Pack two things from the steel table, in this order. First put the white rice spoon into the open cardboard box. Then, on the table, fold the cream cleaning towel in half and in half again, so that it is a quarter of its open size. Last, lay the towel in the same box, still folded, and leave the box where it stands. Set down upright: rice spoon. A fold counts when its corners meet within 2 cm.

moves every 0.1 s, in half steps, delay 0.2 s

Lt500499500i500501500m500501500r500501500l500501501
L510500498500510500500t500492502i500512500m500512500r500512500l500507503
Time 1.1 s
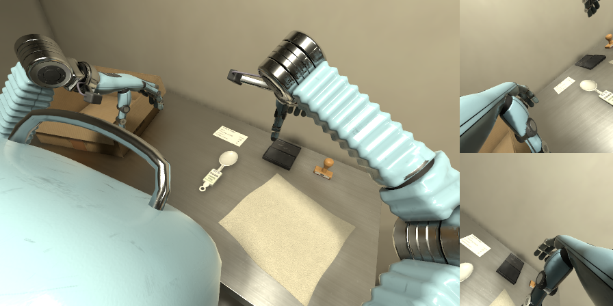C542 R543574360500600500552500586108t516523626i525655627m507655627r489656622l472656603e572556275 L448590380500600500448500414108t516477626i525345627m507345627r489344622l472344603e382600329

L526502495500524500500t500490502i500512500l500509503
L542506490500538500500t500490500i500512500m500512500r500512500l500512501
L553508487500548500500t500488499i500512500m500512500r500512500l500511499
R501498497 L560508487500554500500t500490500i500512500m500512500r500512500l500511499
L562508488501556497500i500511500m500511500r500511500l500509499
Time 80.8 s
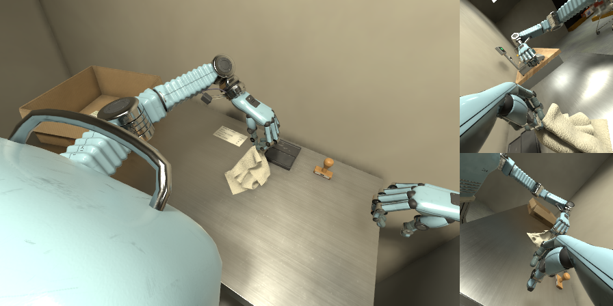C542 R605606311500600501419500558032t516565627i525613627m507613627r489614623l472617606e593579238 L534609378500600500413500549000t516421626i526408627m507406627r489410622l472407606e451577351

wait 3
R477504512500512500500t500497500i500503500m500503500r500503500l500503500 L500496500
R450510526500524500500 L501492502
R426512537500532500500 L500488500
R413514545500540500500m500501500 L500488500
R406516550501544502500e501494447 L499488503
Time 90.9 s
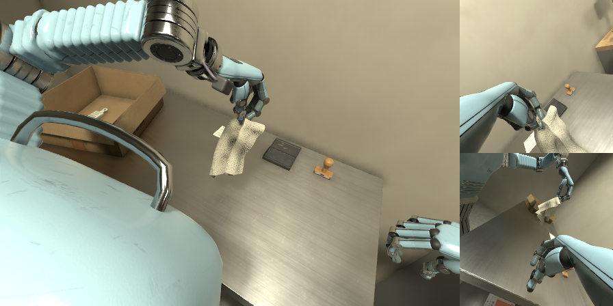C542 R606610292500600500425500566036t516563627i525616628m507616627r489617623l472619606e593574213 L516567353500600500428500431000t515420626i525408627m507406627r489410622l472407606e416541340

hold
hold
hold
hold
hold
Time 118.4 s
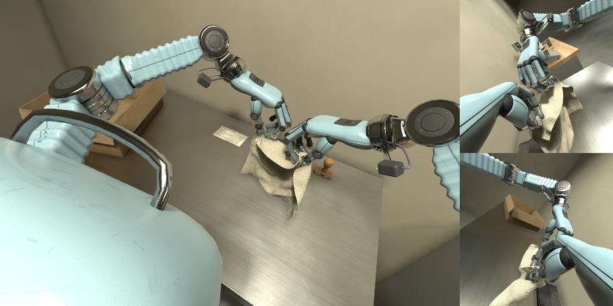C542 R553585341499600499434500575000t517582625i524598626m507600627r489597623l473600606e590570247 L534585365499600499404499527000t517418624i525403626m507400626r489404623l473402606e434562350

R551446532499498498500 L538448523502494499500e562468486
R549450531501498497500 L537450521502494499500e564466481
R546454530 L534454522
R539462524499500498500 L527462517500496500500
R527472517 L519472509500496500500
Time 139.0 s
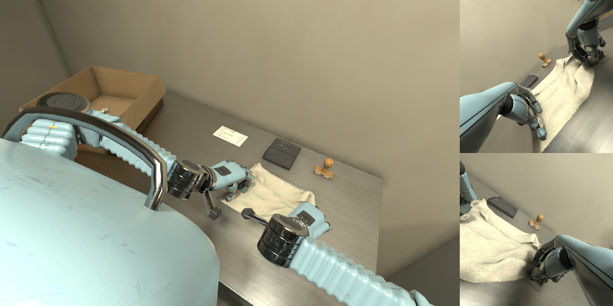C542 R561637324502600502574497567000t516583625i525597627m507598627r489593623l472595606e589593248 L519637351503600503427504432038t516438627i525384628m506384627r489383622l472380606e419577350

Lt501500500
Lt501500499
Lt501499499i500502500m500502500r500502500l500502500
L501508502t500499500m500501500r500506500l500507500
L502508504t500497500i500504500m500503500r500507500l500507500
L502508505t500493499i500506499m500504499l500505500
L502508505r500503500
L504506505t501493499i499505499m500504499r500503500l500503500
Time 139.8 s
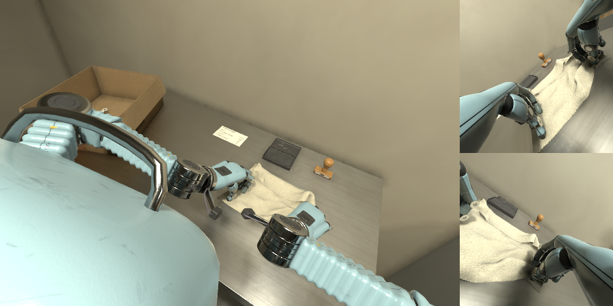C542 R561637324502600502574497567000t516583625i525597627m507598627r489593623l472595606e590593248 L519637352503600503427504432033t516436627i525387628m506386627r489390622l472387606e419577350

L504506505t501494499i499505499m500504500r500504500l500504500
L505506507t500495499m500504500r500504500l500504500
L502506505t500496499i500504500m500503500r500504500l500504500
L502506505t500497500m500503500
L502508505t500499500i500502500r500502500l500502500
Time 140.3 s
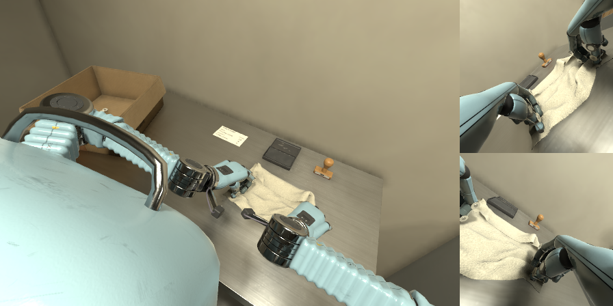C542 R561637324502600502574497567000t516583625i525597627m507598627r489593623l472595606e590593248 L520637353503600503427504432015t516425625i524395626m506393626r489395622l472392606e420577351

L505508507t500497498i500506500m500506500r500506500l500506500
L504508505
L504508505
L503508503t500498500i500502500m500502500r500502500l501502500
Lm500502500
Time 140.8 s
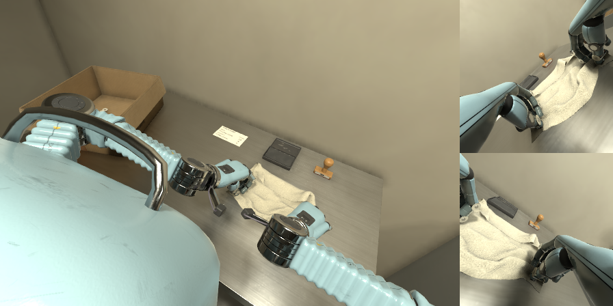C542 R561637324502600502574497567000t516583625i525597627m507598627r489593623l472595606e590593248 L521637354503600503427504432002t516419624i524402626m506399626r489402622l472399606e421577351

L501508502r500501500
Lr500501500l500501500
Li500502500
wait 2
R503486501498498501500 L499488503499498503500
R505462502496494502500 L500464504497494503500
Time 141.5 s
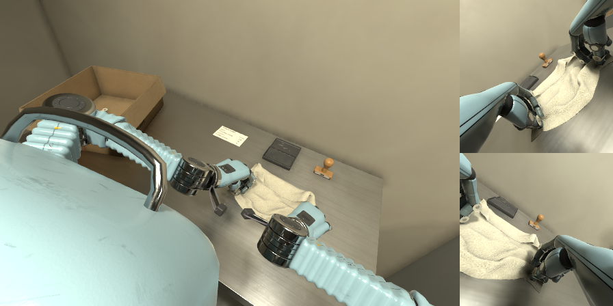C542 R561637324502600502574497567000t516583625i525597627m507598627r489593623l472595606e590593248 L522637354503600503427504432001t516419625i524403626m506400626r489404622l473401607e421578351

R505444502498492501500 L502444504497494503500m500501500
R504442500498492501500i499496499 L498440501497494503500
R505448502498492501500 L499448503499494503500
R505458502499492503500 L499458503499496503500
R503476501 L501476502
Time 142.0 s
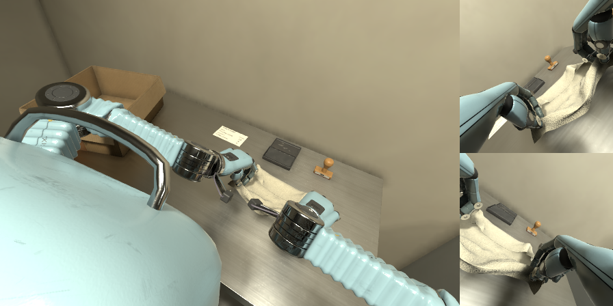C542 R562626325501600500570499571000t516583625i525597627m507597627r489593623l472595606e591586246 L522626355500600501430501428000t516418625i524403626m506401626r489404622l473401607e422571351

L500492500500498500500
hold
L500500500500500500500
hold
hold
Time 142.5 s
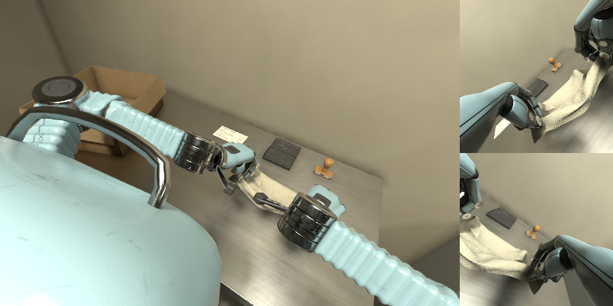C542 R563622325500600500568500573000t516583625i525597627m507597627r489593623l472595606e592583244 L521622355500600500432500427000t516418625i524403626m506401626r489404622l473401607e423568350

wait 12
R502476499500498500500 L499476498500498500500e503478497
R504454500500494500500 L499454498500494500500
R506438499500492500500e503456486 L498438496500492500500
R506432499500492500500 L498432495500492500500
R505428498500490500500 L495428493500490500500
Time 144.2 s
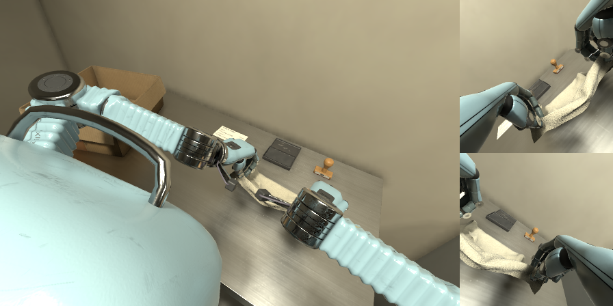C542 R563617325500600500567500574000t516583625i525597627m507597627r489593623l472595606e592580244 L521617355500600500433500426000t516418625i524403626m506401626r489404622l473401607e423564350

R505428496500490500500 L495430489500490500500
R506430493500490500500 L495430485500490500500
R503432488500488500500 L494432481501488502500
R500432485500486500500 L491434475501486502500e517456488
R499436483500486500500 L491436469500486500500e521454484
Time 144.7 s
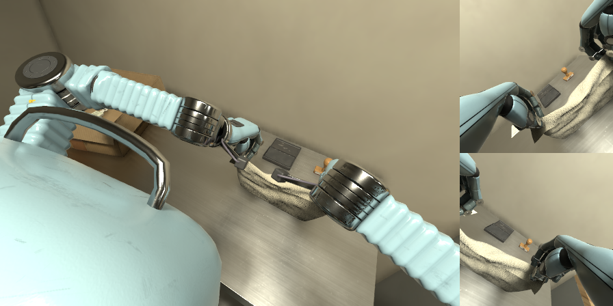C542 R565598324500600499560501580000t516583625i525597627m507597627r489593623l472595606e592569239 L520598353500600500440500420000t516418625i524403626m506401626r489404622l473401607e425554347

R498438481500486500500 L490438467500486500500e519454483
R498442481500488500500 L491442469500488500500e521462484
R500452485500490500500 L491452475499490503500e518468486
R500464489500492500500 L493464484499492503500
R499480494 L496482491
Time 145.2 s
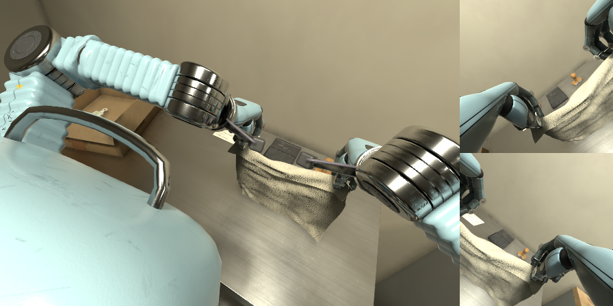C542 R565581320500600499549501587000t516583625i525597627m507597627r489593623l472595606e592562232 L518581345500600500451500413000t516418625i524403626m506401626r489404622l473401607e430543344

hold
hold
hold
hold
hold
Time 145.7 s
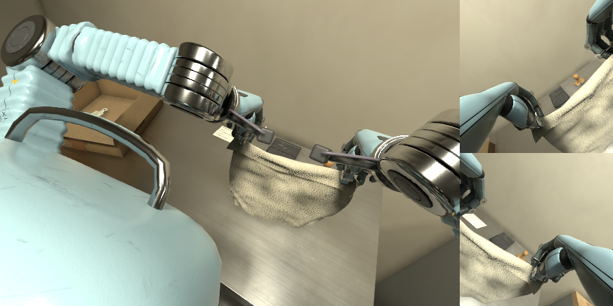C542 R565576318500600499546500589000t516583625i525597627m507597627r489593623l472595606e592560230 L517576343499600500454499411000t516418625i524403626m506401626r489404622l473401607e432540342

hold
hold
hold
hold
hold
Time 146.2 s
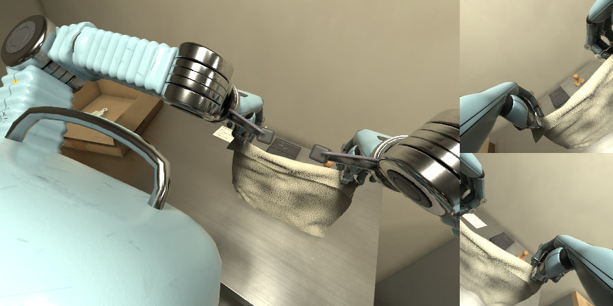C542 R565576318500600499546501589000t516583625i525597627m507597627r489593623l472595606e592560230 L517576343499600500454499411000t516418625i524403626m506401626r489404622l473401607e432540342

hold
hold
hold
hold
hold
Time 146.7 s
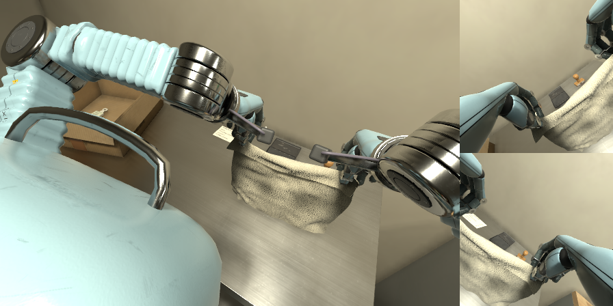C542 R565576318500600499546501589000t516583625i525597627m507597627r489593623l472595606e592560230 L517576343499600500454499411000t516418625i524403626m506401626r489404622l473401607e432540342

hold
hold
hold
hold
hold
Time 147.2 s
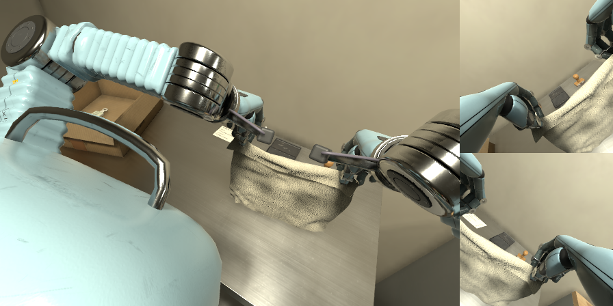C542 R565576318500600499546501589000t516583625i525597627m507597627r489593623l472595606e592560230 L517576343499600500454499411000t516418625i524403626m506401626r489404622l473401607e432540342

hold
hold
hold
hold
hold
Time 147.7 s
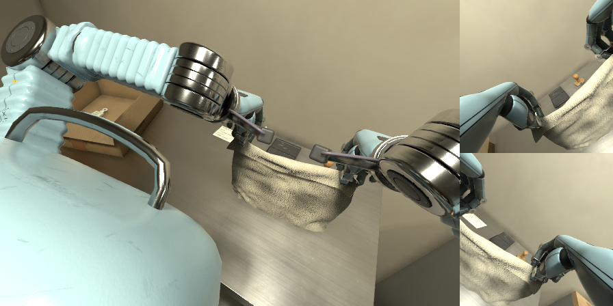C542 R565576318500600499546501589000t516583625i525597627m507597627r489593623l472595606e592560230 L517576343499600500454499411000t516418625i524403626m506401626r489404622l473401607e432540342

hold
hold
hold
R500504500 L500502500
R502520504 L502518504501500497500
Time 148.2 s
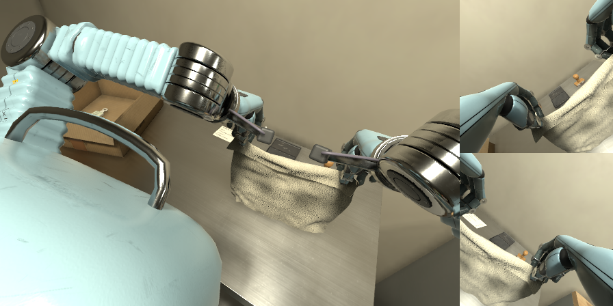C542 R565576318500600499546501589000t516583625i525597627m507597627r489593623l472595606e592560230 L517576343499600500454499411000t516418625i524403626m506401626r489404622l473401607e432540342

R504538509 L506536508
R511544521 L511542521
R516542532 L516540532
R519540539 L519538538
R520540541 L520540541
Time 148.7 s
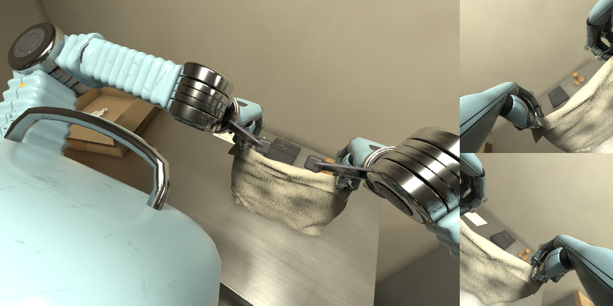C542 R566583320500600499546501589000t516583625i525597627m507597627r489593623l472595606e592564231 L518582345500600500454500411000t516418625i524403626m506402626r489404622l473401607e432543344

R523544542 L522542545
R525546546 L523546547
R526548550e499522522 L524548550
R525548552e498522525 L525548552
R524548550e497530528 L527548552
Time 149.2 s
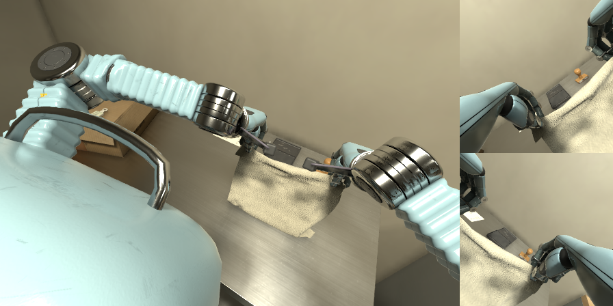C542 R572594332500600499546501589000t516583625i525597627m507597627r489593623l472595606e593571237 L524594357500600500454500411000t516418625i524403626m506402626r489404622l473401607e434551347

R526548550 L527548552
R527548552 L524548550
R526546550 L524546549e519524505
R520540541 L520538541
R515528530 L516528532
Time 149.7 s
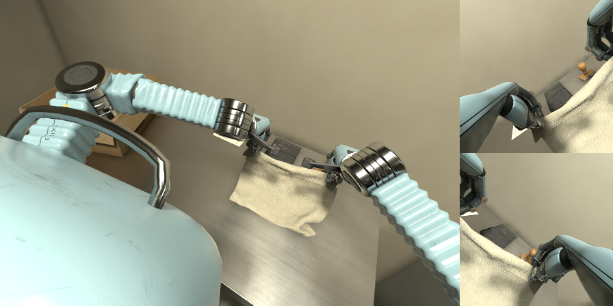C542 R579608346500600499546501589000t516583625i525597627m507597627r489593623l472595606e592578245 L532607371500600500454500411000t516418625i524403626m506402626r489404622l473401607e438560350

R509514516 L507514516
L502504505
hold
hold
R500500500
